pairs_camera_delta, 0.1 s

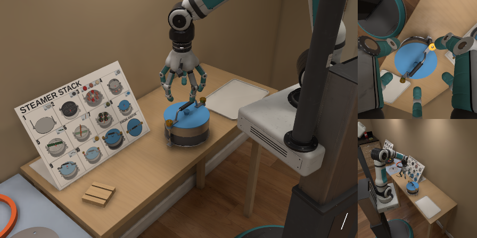R 13 -96 1214, 2 81 58, -52 -49 70, 99, tips 0 -57 147, 55 -18 146, 34 46 147, -34 46 147, -55 -18 147. Base. Camera 1763, -2 -81 -58

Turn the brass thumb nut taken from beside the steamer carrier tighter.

done
